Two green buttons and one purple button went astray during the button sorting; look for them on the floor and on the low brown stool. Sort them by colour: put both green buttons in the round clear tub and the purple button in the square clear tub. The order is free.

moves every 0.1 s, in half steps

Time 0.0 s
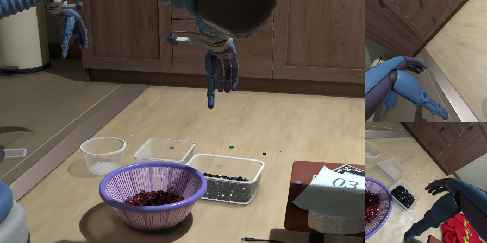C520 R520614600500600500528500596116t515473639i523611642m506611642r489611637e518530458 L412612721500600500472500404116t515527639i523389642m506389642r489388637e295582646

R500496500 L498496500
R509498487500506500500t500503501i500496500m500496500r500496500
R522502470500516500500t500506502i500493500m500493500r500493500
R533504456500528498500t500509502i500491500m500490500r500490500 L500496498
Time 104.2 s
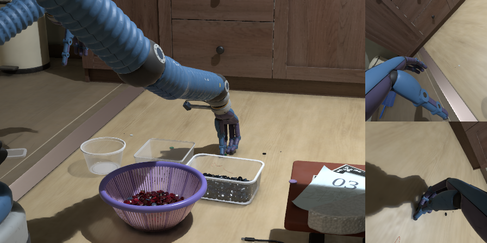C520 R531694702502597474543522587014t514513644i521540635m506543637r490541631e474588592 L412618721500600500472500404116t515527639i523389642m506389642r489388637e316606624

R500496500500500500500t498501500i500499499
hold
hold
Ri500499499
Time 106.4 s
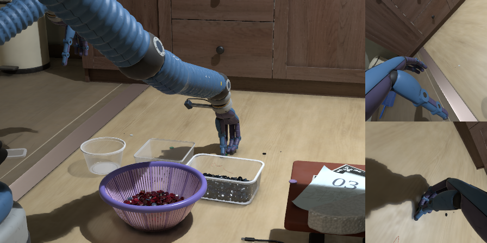C520 R531694702501596471542526587013t512514644i521541636m505543637r490541631e474585596 L412618721500600500472500404116t515527639i523389642m506389642r489388637e316606624

hold
hold
R498496498t501502500
hold
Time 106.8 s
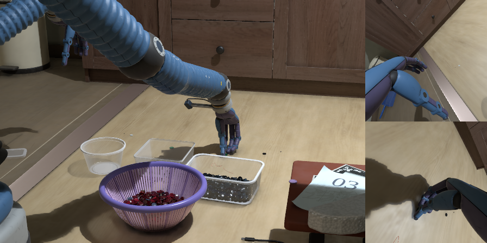C520 R531694702501596471542526587013t513514644i521541636m505543637r490541631e474585596 L412618721500600500472500404116t515527639i523389642m506389642r489388637e316606624

Rt500502500
hold
Rt499502500
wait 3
Rt500501500
hold
hold
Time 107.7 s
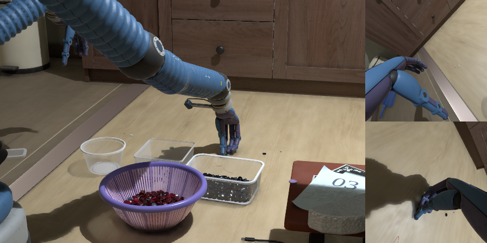C520 R531694702501596471542526587012t513515644i521541636m505543637r490541631e474585596 L412618721500600500472500404116t515527639i523389642m506389642r489388637e316606624

R498494498505500497500
R499492496509500496500
R499492494509500496500
R497492495511500494500
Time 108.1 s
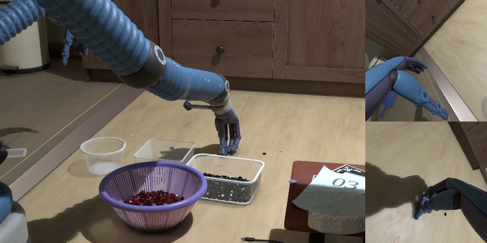C520 R531694702503597475543522588012t513516644i521541636m506544638r490541631e474589591 L412618721500600500472499404116t515527639i523389642m506389642r489388637e316606624

R496492497511500494500t501501500m500499500
R497494495511500494500
R498492498511500494500
R499492496511500494500
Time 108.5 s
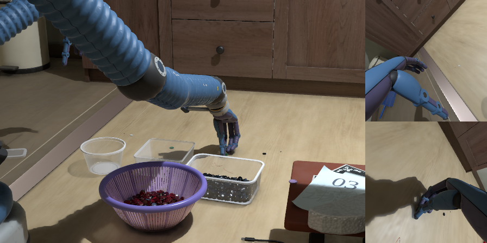C520 R531693702508598484543511589011t513516644i521541636m506544638r490541631e475594583 L412618721500600500472500404116t515527639i523389642m506389642r489388637e316606624

R497492495511500494500
R497494495511500494500t499500500
R496494497511500494500t499500500
R498492498511500496500
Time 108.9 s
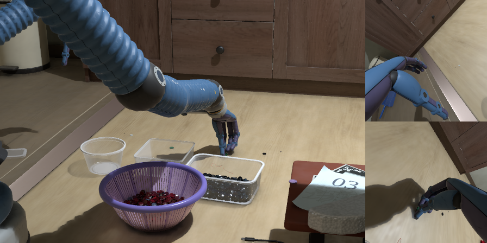C520 R531692702511599491544503590011t513516644i521541636m506544638r490541631e474598577 L412618721500600500472500404116t515527639i523389642m506389642r489388637e316606624

R499494496511500496500
R499492496511500494500
R497492495511500494500
R497494495511500494500
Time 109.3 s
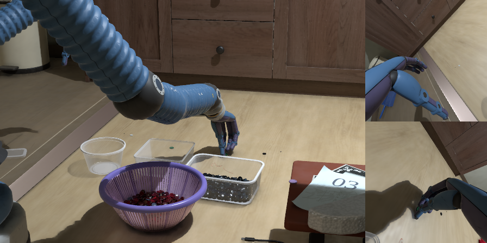C520 R531692701515599499544494590011t513516644i521541636m506543638r490541631e474601571 L412618721500600500472500404116t515527639i523389642m506389642r489388637e316606624

hold
R498496498
Rt501500500
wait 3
R500496500
hold
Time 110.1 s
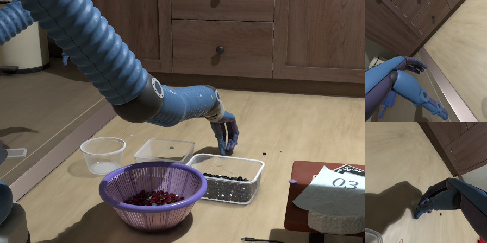C520 R531692701516599501544492590011t513517644i521541636m506543638r490541631e473602569 L412618721500600500472500404116t515527639i523389642m506389642r489388637e316606624

R500496500
R500496500t499500500
hold
R500496500
hold
R500492500
R500492502t500501500
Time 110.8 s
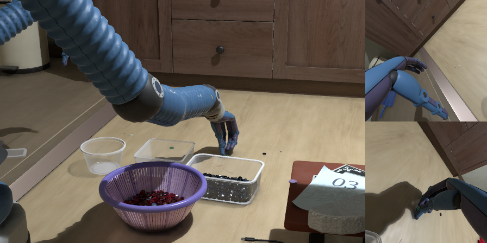C520 R531691701516599501544492590011t513516644i521541636m506543638r490541631e473602570 L412618721500600500472500404116t515527639i523389642m506389642r489388637e316606624

Rt501500500
hold
hold
Rt502496500i501503502m500503502r500503502
hold
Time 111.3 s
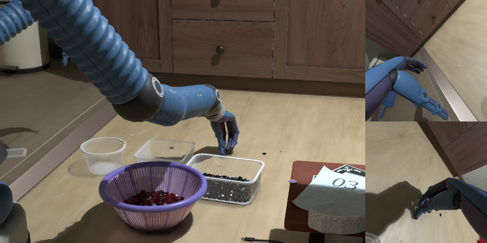C520 R531691702516599501544492590015t515514644i522543638m506545639r490543632e473602570 L412618721500600500472500404116t515527639i523389642m506389642r489388637e316606624

hold
hold
Rt500499500
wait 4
R502496500493500507500
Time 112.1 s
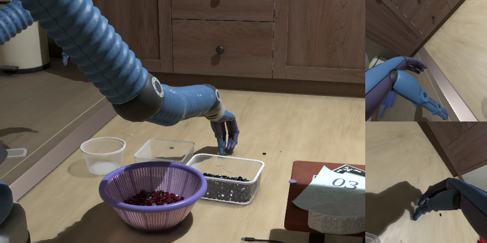C520 R531691702515599501544493590018t515512644i522544638m506546640r490544633e473602570 L412618721500600500472500404116t515527639i523389642m506389642r489388637e316606624

R505498505487500514500
R507498507482502517500
R507502505480502518500
R505500505480500518500
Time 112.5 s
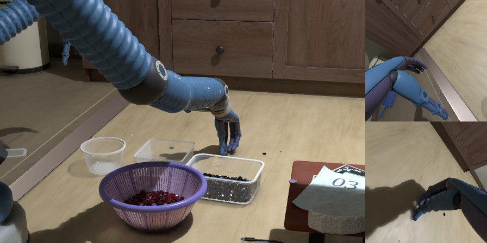C520 R531693702504599489545508589018t515512644i522544638m506546640r490544633e475595580 L412618721500600500472500404116t515527639i523389642m506389642r489388637e316606624

R505498503482500517500t499500500
R502498500487500512500
hold
R498496498m500500501
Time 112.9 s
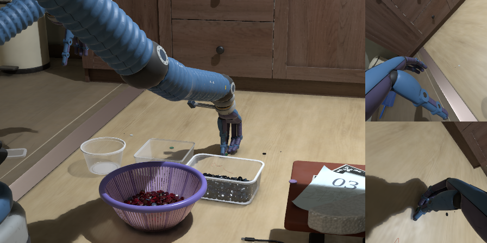C520 R532693702496598480543520588018t514512644i522544638m506546639r490544633e476589590 L412618721500600500472500404116t515527639i523389642m506389642r489388637e316606624

Rm501501502
R500496498t501500500
Rm501503503
Rm500502500
R498496498498500500500m500501500
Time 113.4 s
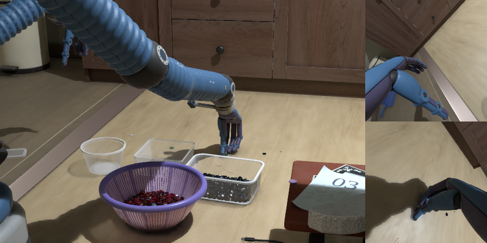C520 R532693702496598480543520588017t515512644i522544638m506545640r490544633e476589590 L412618721500600500472500404116t515527639i523389642m506389642r489388637e316606624

R498496500496500501500
Rm500502501
Rm500502501
R498494498
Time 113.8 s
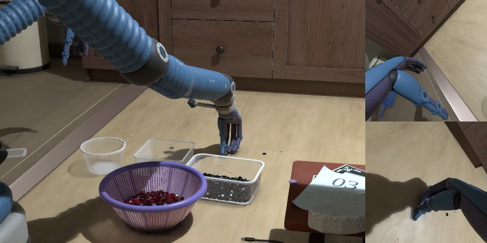C520 R532693702495598478543522588018t515512644i522544638m506545639r490544633e476587591 L412618721500600500472500404116t515527639i523389642m506389642r489388637e316606624

hold
Rt499502500m500501501
hold
Rt498502500
Rt499502500
Rt499502500
Rt500502500
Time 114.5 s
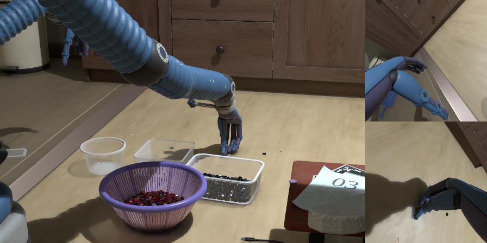C520 R532693702495598478543522588014t513516644i522544638m506546639r490544633e476588591 L412618721500600500472500404116t515527639i523389642m506389642r489388637e316606624

Rt500502500
Rt500502500
Rt500502500
Rt500502500
Rt500502500
Rt500502500
hold
Rm500501501
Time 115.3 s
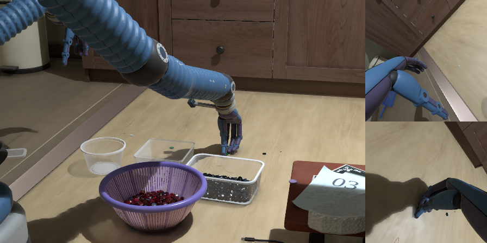C520 R532693702495598478543522588012t513518644i522544638m506546639r490544633e476588591 L412618721500600500472500404116t515527639i523389642m506389642r489388637e316606624

R498494498504500499500
R497494495507500497500
R497494495509500496500
R499494496509500496500
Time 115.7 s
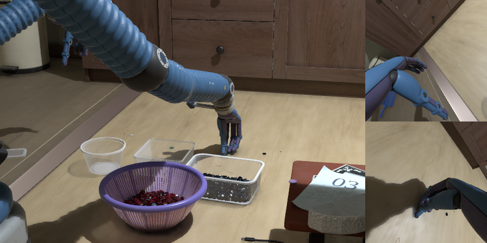C520 R531693702497598482543517588012t513519644i522544638m506547640r490544633e476591587 L412618721500600500472500404116t515527639i523389642m506389642r489388637e316606624

R499492496509500496500
R497492495509500496500
R497492495509500496500
R497494495509500496500t500501500
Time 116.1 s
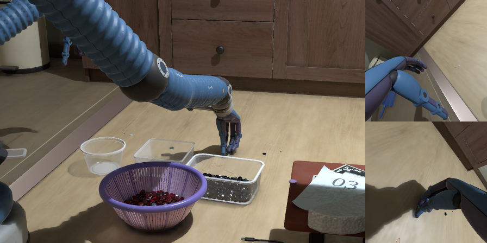C520 R531692702500599488544510589011t513519644i522544638m506547640r490544633e476594581 L412618721500600500472500404116t515527639i523389642m506389642r489388637e316606624

R498494498507500497500
hold
hold
R498494498502500498500
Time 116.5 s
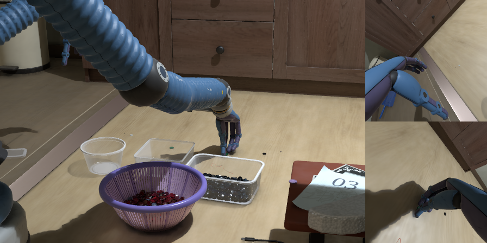C520 R531692702501600491544507590011t513520644i522544638m506547640r490544633e476596579 L412618721500600500472500404116t515527639i523389642m506389642r489388637e316606624

R498494498507500497500m500501500
R499494496509500496500t501501500
R498492498509500496500
R499494496507500495500
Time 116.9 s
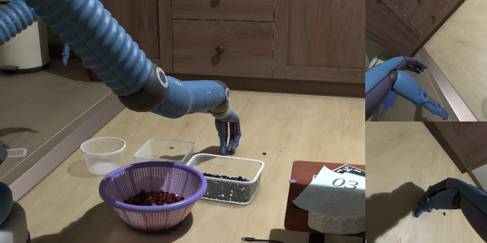C520 R531692701503600496544502590010t514520644i522544638m506548640r490544633e476598574 L412618721500600500472500404116t515527639i523389642m506389642r489388637e316606624

R500494500500500500500t500501500
hold
hold
R498496498
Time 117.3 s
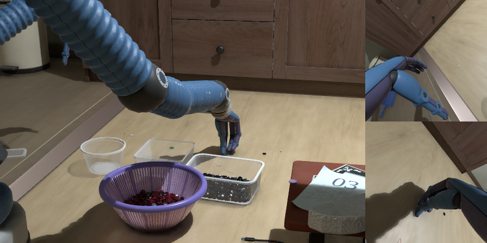C520 R531692701503600496544502590009t514522644i522544638m506548640r490544633e476598575 L412618721500600500472500404116t515527639i523389642m506389642r489388637e316606624

hold
Rt500501500
R498490487506500499500
R496480471515500497500
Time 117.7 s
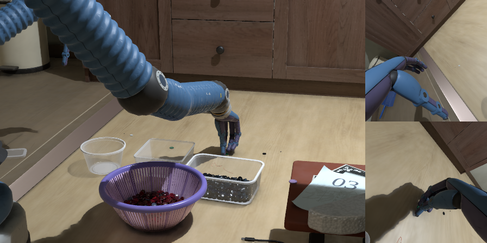C520 R531691700504600499544499590009t514522644i522544638m506548640r490544633e476599573 L412618721500600500472500404116t515527639i523389642m506389642r489388637e316606624

R494482456519500498500
R493488454519500498500
R494494466515500499500
hold
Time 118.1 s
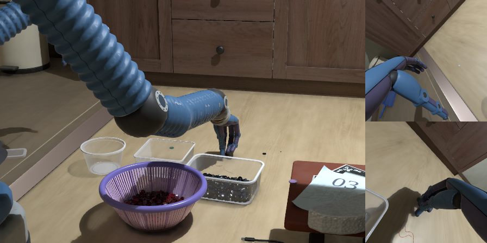C520 R530690693505599511544488589009t514522644i522544638m506548640r490544633e476606556 L412618721500600500472500404116t515527639i523389642m506389642r489388637e316606624

hold
hold
R498496498 L500498498
hold
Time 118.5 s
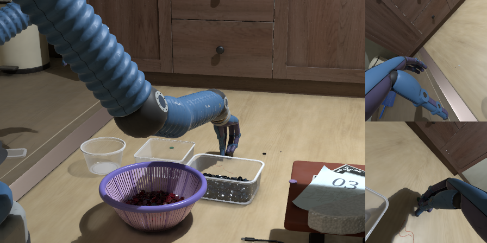C520 R530689693505599511544488589009t514522644i522544638m506548640r490544633e476606555 L412618721500600500472500404116t515527639i523389642m506389642r489388637e316606624

R500494500i500513503m500511501r500513504
R500494500i499511502m499509499r501511503
Ri498512503m499512502r501515505
Ri499513502m500517506r501517505
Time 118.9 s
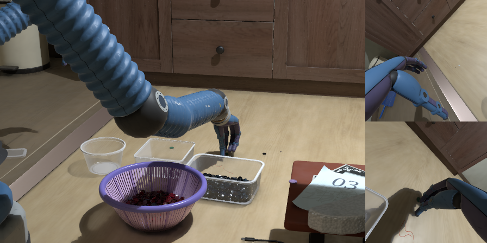C520 R530689693505599511544488589022t514522644i521558642m505561642r491560638e476606555 L412618721500600500472500404116t515527639i523389642m506389642r489388637e316606624

Ri500513502m500517506r500517505
Ri501512501m500516503r500518503
Ri501513501m500514501r500518502
Ri501513500m500514500r500517501
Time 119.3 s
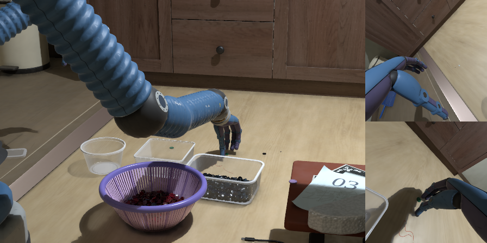C520 R530689693505599511544488589043t514522644i522576643m505584647r491585643e476606555 L412618721500600500472500404116t515527639i523389642m506389642r489388637e316606624

Ri501512499m500513499r499515499
Ri501511499m500513498r499513498
Rm501513498r499512497
Rm501513497r500512496
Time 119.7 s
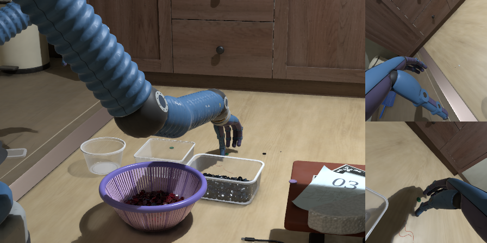C520 R530689693505599511544488589058t514522644i523589642m506601645r490603640e476606555 L412618721500600500472500404116t515527639i523389642m506389642r489388637e316606624

Rm500512497r500511496
Rt504512499
Rt507536497
hold
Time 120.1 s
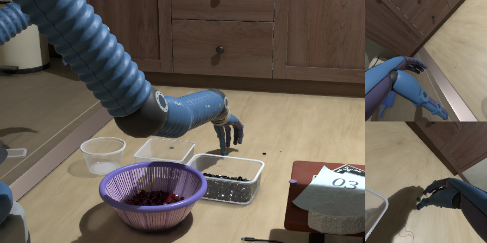C520 R530689693505599511544488589038t519547644i523589642m506611642r490612637e476606555 L412618721500600500472500404116t515527639i523389642m506389642r489388637e316606624

hold
hold
hold
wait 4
R504504503498500500500
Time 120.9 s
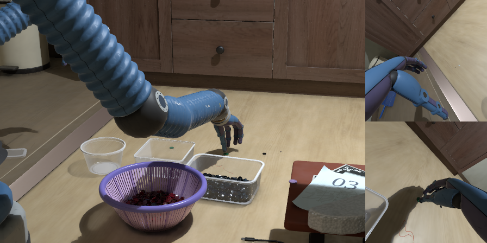C520 R530689693505599511544488589027t521559641i523589642m506611642r490612637e476606555 L412618721500600500472500404116t515527639i523389642m506389642r489388637e316606624

R505512507496500501500
R503508507
hold
hold
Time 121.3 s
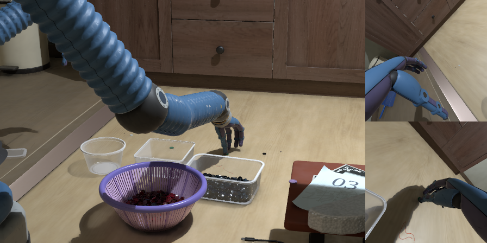C520 R531692694505599509544490589027t521559641i523589642m506611642r490612637e476605559 L412618721500600500472500404116t515527639i523389642m506389642r489388637e316606624

hold
Ri500498500
hold
Ri500499500
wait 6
R500496500498500502500t501501500
R502498500493500503500
R502496502493500503500
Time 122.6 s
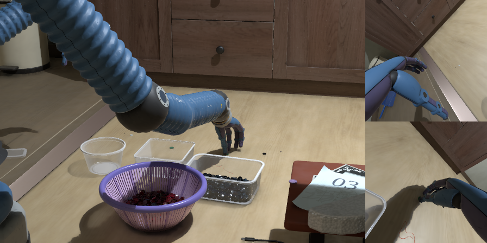C520 R531692694503600507544492589025t522560641i523588642m506611642r490612637e476604560 L412618721500600500472500404116t515527639i523389642m506389642r489388637e316606624

R500496502495500503500
Rt499501500
R500496500498500500500
hold
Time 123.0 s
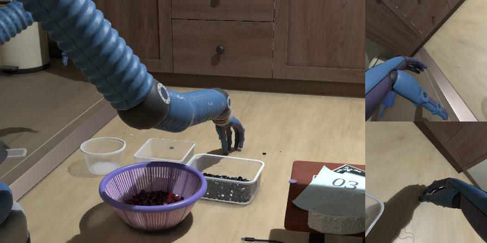C520 R531692694502600505544495590023t522561641i523588642m506611642r490612637e477603561 L412618721500600500472500404116t515527639i523389642m506389642r489388637e316606624

Rt500501500
Rt501500500
Rt501500500
Rt501500500
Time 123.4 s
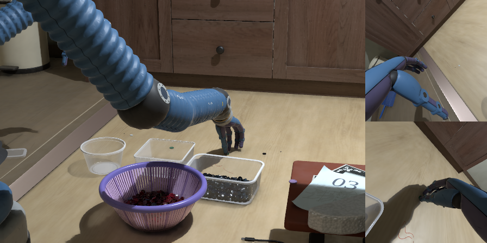C520 R531692694502600504544495590022t522562641i523588642m506611642r490612637e477603562 L412618721500600500472500404116t515527639i523389642m506389642r489388637e316606624

hold
Rt501500500
Rt500501500
hold
Rt499501500
hold
Rt499501500
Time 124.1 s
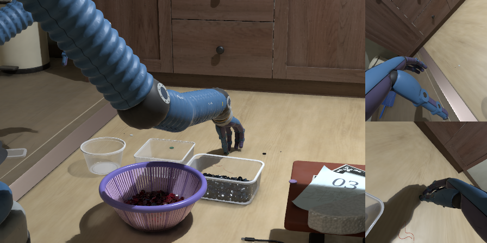C520 R531692694502600504544495590020t522564640i523588642m506611642r490612637e477603562 L412618721500600500472500404116t515527639i523389642m506389642r489388637e316606624

hold
Rt500495500
R498496498
R497496495t501494500
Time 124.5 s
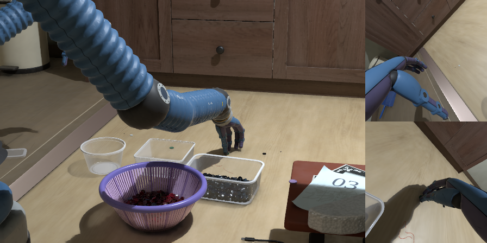C520 R531692694502600504544495590025t522560640i523588642m506611642r490612637e477603561 L412618721500600500472500404116t515527639i523389642m506389642r489388637e316606624

R497498493t500493501
R497496493t500493502
Rt499495502
R497496495t499499502
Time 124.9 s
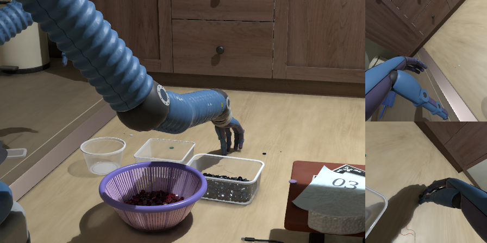C520 R530693693502600504544495590031t522553642i523588642m506611642r490612637e477604560 L412618721500600500472500404116t515527639i523389642m506389642r489388637e316606624

R497496495t499504500
R497496493t500508499
R497496495t500511497
R497496495t501511496
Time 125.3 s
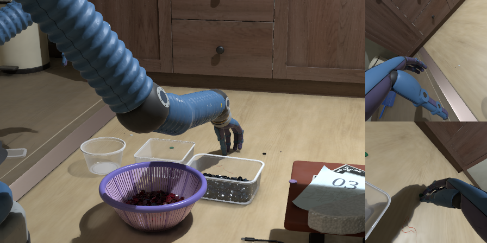C520 R530693691502600504544495590021t521563640i523588642m506611642r490612637e477604559 L412618721500600500472499404116t515527639i523389642m506389642r489388637e316606624

R497496495t501504497
R499494496t500496500
Rt500493502
hold
